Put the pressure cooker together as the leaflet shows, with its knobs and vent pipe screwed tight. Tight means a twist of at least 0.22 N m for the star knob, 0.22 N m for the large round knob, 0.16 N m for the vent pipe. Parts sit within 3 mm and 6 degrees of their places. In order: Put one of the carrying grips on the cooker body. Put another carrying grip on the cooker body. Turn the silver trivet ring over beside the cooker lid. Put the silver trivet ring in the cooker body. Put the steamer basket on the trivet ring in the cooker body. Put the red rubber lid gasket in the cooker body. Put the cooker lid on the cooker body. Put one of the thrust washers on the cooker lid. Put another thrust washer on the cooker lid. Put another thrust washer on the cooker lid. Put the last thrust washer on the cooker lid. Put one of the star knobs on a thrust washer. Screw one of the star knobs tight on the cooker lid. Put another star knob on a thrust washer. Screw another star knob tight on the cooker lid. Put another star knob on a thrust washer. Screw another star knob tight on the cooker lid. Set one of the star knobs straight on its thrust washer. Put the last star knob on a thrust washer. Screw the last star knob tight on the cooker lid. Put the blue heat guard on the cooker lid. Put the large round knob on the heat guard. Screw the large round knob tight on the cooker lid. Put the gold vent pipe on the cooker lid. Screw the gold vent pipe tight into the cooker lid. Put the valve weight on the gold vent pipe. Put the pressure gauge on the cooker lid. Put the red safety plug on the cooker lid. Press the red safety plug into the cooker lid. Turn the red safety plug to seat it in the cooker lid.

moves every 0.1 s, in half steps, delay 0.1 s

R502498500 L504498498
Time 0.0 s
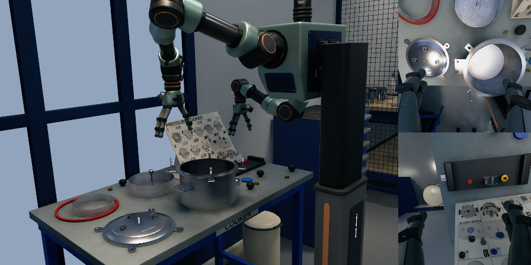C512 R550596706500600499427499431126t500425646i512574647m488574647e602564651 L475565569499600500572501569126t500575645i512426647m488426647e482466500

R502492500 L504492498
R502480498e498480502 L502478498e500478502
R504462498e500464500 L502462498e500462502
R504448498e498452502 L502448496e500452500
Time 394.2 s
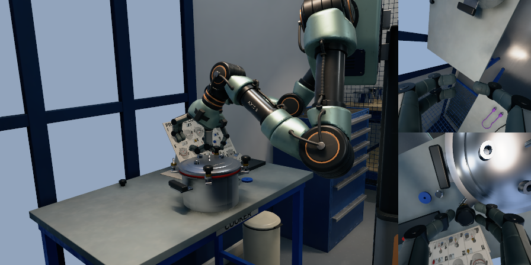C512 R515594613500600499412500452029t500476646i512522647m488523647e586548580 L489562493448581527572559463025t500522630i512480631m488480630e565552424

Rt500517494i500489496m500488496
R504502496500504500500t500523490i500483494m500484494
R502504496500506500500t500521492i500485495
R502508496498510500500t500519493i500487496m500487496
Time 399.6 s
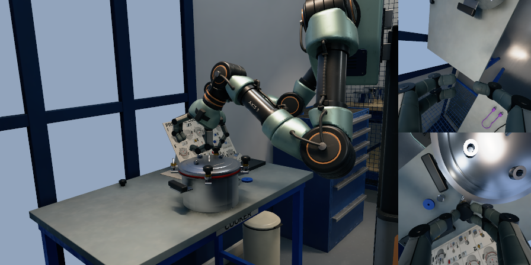C512 R515592613499600499404499472017t500484644i512518646m488518646e585548580 L489562492448581527572559464025t500522630i512480631m488480630e565552425

hold
Rt500501501
Rt500499501i500499500m500498500
Rt500501501i500498500
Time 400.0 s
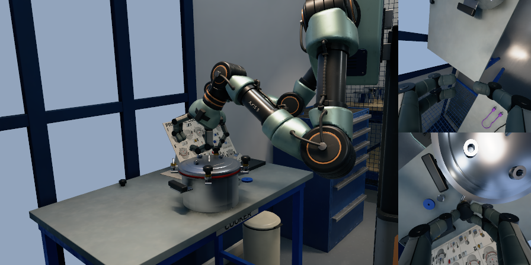C512 R515591613499600499404499472017t500484644i512518647m488518647e585548580 L489562492448581527572559464025t500522630i512480631m488480630e565552425

Rt500500501
Rt500501500i500497499m500497499
hold
Rm500498500
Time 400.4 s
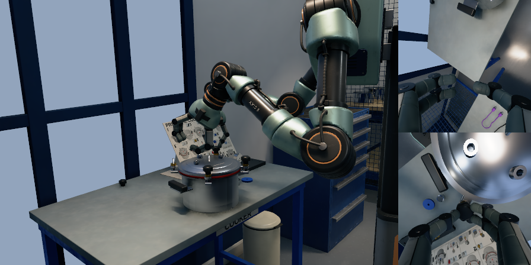C512 R515592613499600499404499472017t500484644i512518646m488518646e585548580 L489562492448581527572559464025t500522630i512480631m488480630e565552425

Rt500504500i500495499m500495499
Rt500506500i500494499m500494499
Rt500508499i500493499m500493499
Rt500508498i500493498m500493498
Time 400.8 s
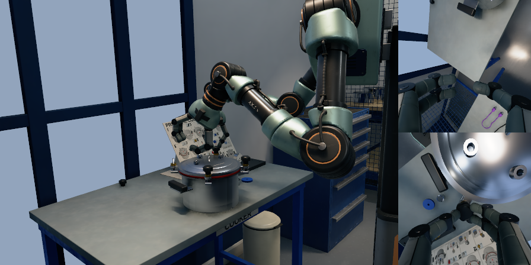C512 R514592613499600499404499472015t500484644i512517646m488517646e585548580 L489562492448581527572559464025t500522630i512480631m488480630e565552425

Rt500507499
Rt500503500i500496499m500496499
Rt500502500i500497500m500498500
Rt500503500
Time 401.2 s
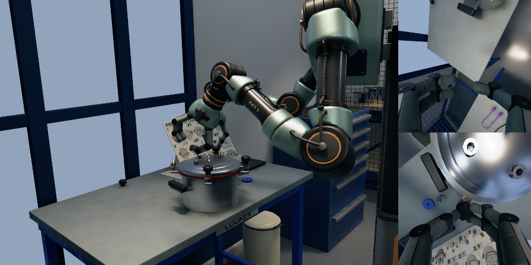C512 R514591613499600499404499472015t500484644i512517646m488516646e585548580 L489562492448581527572559464025t500522630i512480631m488480630e565552425

Ri500497500
Rm500497500
Rt500502500m500498500
Ri500497500
Rt500497501i500501500m500502500
R506524503t500490501i500507500m500507500
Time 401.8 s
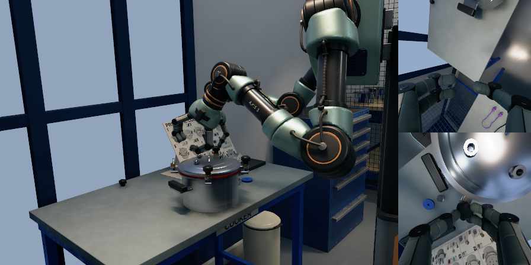C512 R515591613499600499404499472016t500484644i512518646m488518646e585548580 L489562492448581527572559464025t500522630i512480631m488480630e565552425

R506524505498492498500t500487501i500511500m500511500
R506522503498482500500t500490501
R504512502500474500500
R504498500502470500500
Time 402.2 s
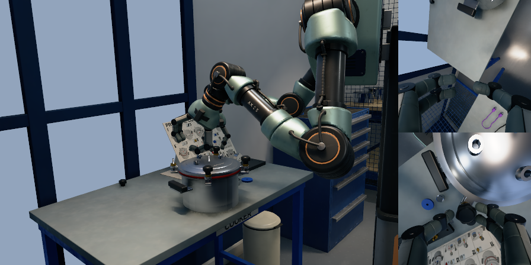C512 R515595613500600498406499466037t500472645i512527646m488527646e586548580 L489562493448581527572558463025t500522630i512480631m488480630e565552425

R504494498500480500500
hold
hold
hold
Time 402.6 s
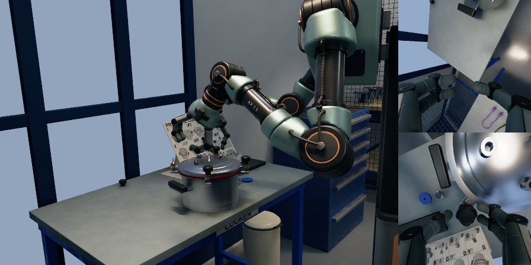C512 R515594613500600498412499453041t500471645i512529646m488529646e586548580 L489562493448581527572559463025t500522630i512480631m488480630e565551424

hold
R502500500500502502500
R502500498500516502500t500504500i500496500m500496500
R502498496500530500500
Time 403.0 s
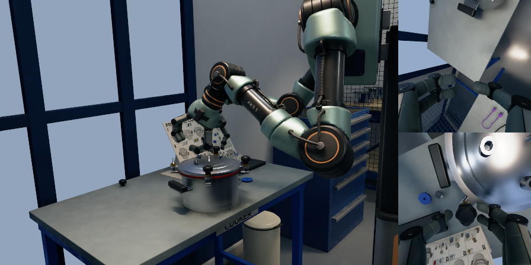C512 R515595613500600498411499454041t500471645i512529646m488529646e586548580 L489562493448581527572558463025t500522630i512480631m488480630e565552424

R502498496500534500500t500504500i500496500m500496500
R502498498500528500500t500504500i500496500m500496500
R502500498500520500500t500504500i500496500m500496500
R502500500500512500500t500504500i500496500m500496500
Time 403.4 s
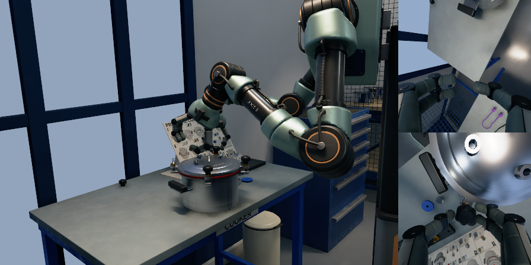C512 R515595613500600498404499474032t500475645i512525646m488525646e586548580 L489562493448581527572559463025t500522630i512480631m488480630e565552424

Rt500504500i500496500m500496500
R502500500t500504500i500495500m500496500
Rt500505500i500495500m500495500
Rt500505500i500495500m500495500
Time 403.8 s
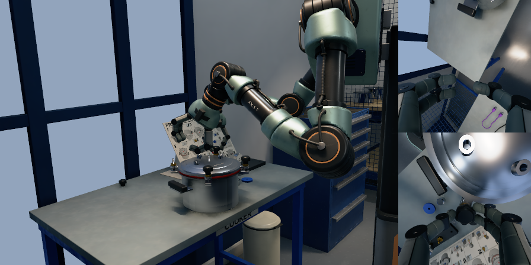C512 R515594612499600498402499479027t500478646i512521647m488522647e586548580 L489562493448581527572559463025t500522630i512480631m488480630e565552424

Rt500506500i500494500m500494500
Rt500504499m500494499
Rt500502499i500494499m500493499
Rt500502499i500498499m500493499
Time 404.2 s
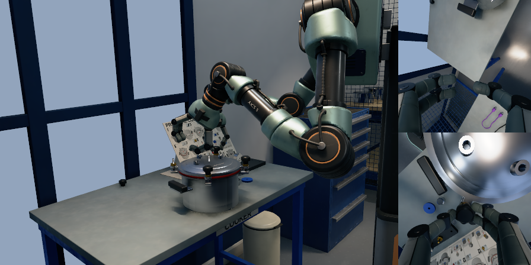C512 R515594612499600498402499478024t500478647i512519647m488520647e586548580 L489562493448581527572559463025t500522630i512480631m488480630e565552425

hold
Rt500506499i500496499m500497499
Rt500510497i500492498m500494498
R506506501t500513496i500490497m500491497
Rm500491497
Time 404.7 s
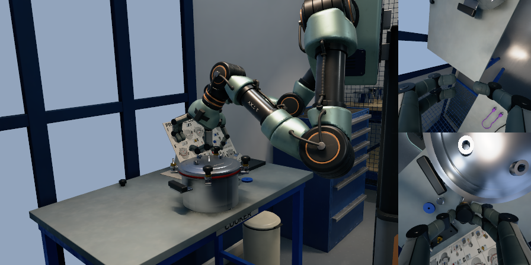C512 R514594612499600498402499478022t500478646i512517647m488518647e586548580 L489562493448581527572559463025t500522630i512480631m488480630e565552425

hold
hold
hold
hold
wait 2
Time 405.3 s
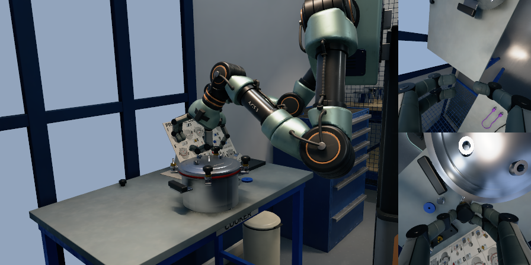C512 R515593612499600499402499478021t500479645i512517647m488518646e586548580 L489562492448581527572559463025t500522630i512480631m488480630e565552425

hold
hold
hold
hold
hold
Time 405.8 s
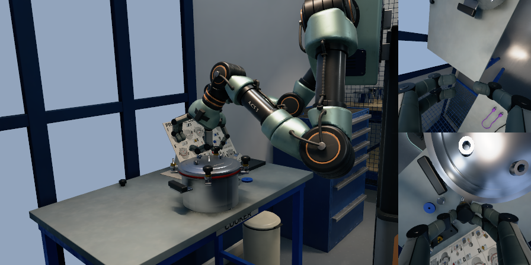C512 R515593612499600498402499478021t500479645i512518647m488518647e586548580 L489562493448581527572559463025t500522630i512480631m488480630e565552425

hold
hold
hold
hold
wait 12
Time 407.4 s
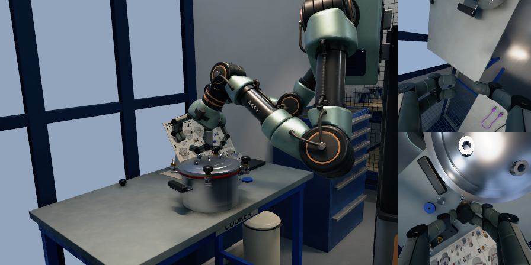C512 R515593612499600498402499479021t500480645i512518647m488518647e586548580 L489562493448581527572559463025t500522630i512480631m488480630e565552425

hold
hold
hold
hold
hold
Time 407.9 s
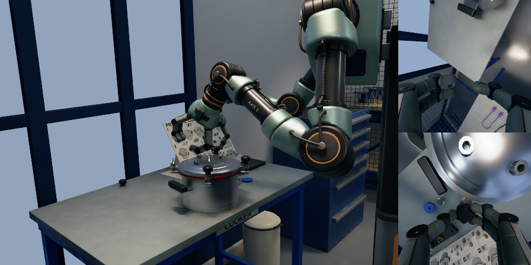C512 R515593612499600498402499479021t500479645i512518647m488518647e586548580 L489562492448581527572559463025t500522630i512480631m488480630e565552425

hold
hold
hold
hold
hold
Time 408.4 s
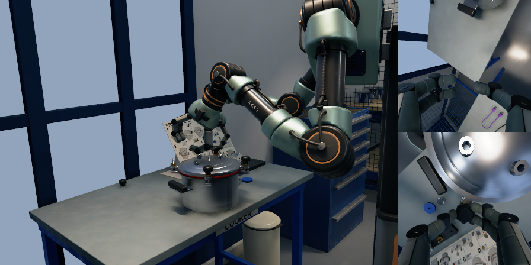C512 R515593612499600498402499479021t500480645i512518647m488518647e586548580 L489562492448581527572559463025t500522630i512480631m488480630e565552425

hold
hold
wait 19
R502510500500500500500
R504510500
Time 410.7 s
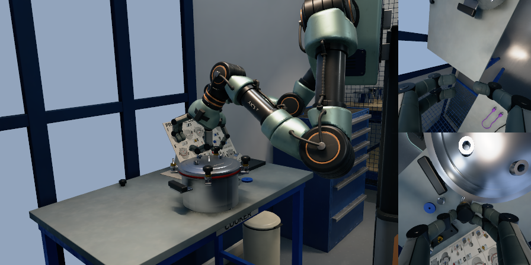C512 R515593612499600499402499479021t500479645i512518647m488518647e586548580 L489562493448581527572559463025t500522630i512480631m488480630e565552425

hold
hold
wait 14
R504510500500504500500t500516494i500486495m500487495
R504510500500508500500t500523491i500480493m500481493
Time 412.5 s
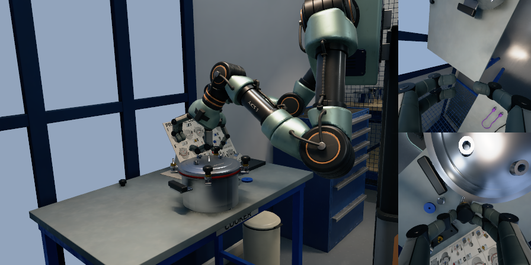C512 R515593612499600499402499479021t500480645i512518647m488518647e586548580 L489562492448581527572559463025t500522630i512480631m488480630e565552425

R504508500500510500500t500523490i500480492
R502508500500512500500m500481493
R502508500500516500500
R504506500500518500500
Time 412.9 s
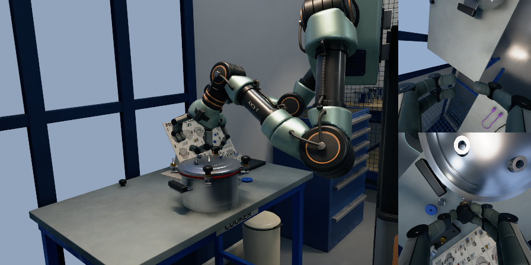C512 R515594612499600499401499486019t500480645i512517646m488518646e586548579 L489562493448581527572559463025t500522630i512480631m488480630e565552425

R504506500500512500500
hold
hold
hold
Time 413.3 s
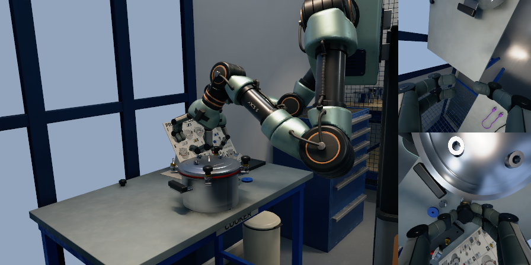C512 R515594612499600499400499493019t500481644i512517646m488518646e586548579 L489562493448581527572559463025t500522630i512480631m488480630e565552425

hold
Ri500481493
hold
hold
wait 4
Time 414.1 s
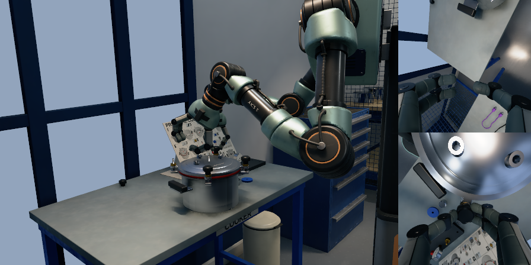C512 R515594612499600499400499493019t500481644i512517646m488518646e586548579 L489562493448581527572559463025t500522630i512480631m488480630e565552425

hold
hold
hold
hold
R502506500
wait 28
R502506500498512500500
R502506500498524500500
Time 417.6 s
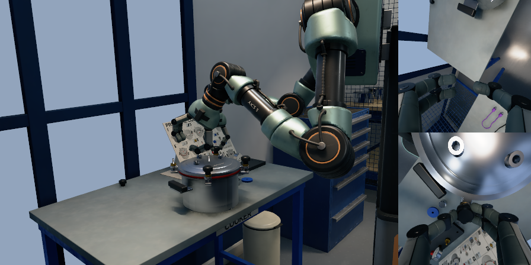C512 R515594612499600499400499494019t500481644i512517646m488518646e586548579 L489562493448581527572559463025t500522630i512480631m488480630e565552425

R502506500500528500500
R502506500500526500500
R500508500500518500500
hold
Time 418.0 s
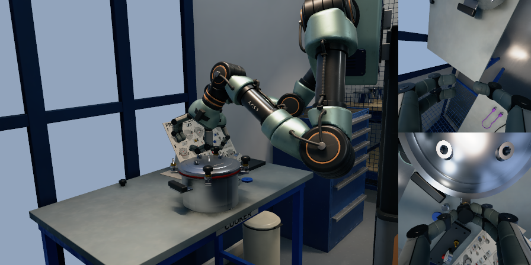C512 R515594612499600499401499512019t500481644i512517647m488518646e586548579 L489562492448581527572559463025t500522630i512480631m488480630e565552425

hold
hold
R502506500
hold
